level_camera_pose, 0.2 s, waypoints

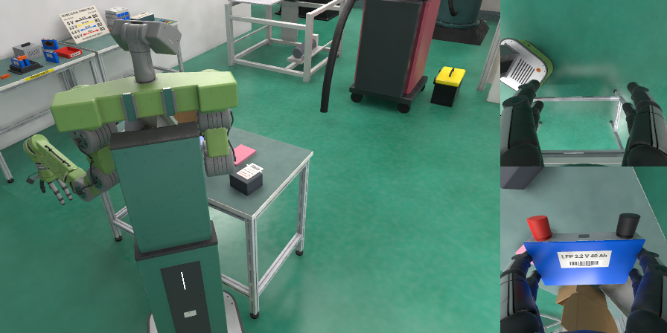R -238 999 1644, -6 98 21, -97 0 -25, 126, tips 19 -78 144, 18 81 142, -18 80 143, -18 -77 144. L -889 1066 1335, 0 100 0, -81 0 58, 126, tips 18 74 147, 18 -74 147, -18 -74 146, -18 74 146. Base. Camera 1182, -2 58 82, 100 3 0
R441750661494598521403500475126t500500500i500500500m500500500r500500500 L278766584500600500419500558126t500500500i500500500m500500500r500500500 B500500500

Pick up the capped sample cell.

R440749661494598521403500475126t500537507i500439507m500436506r500564504 L278767584 B493497507
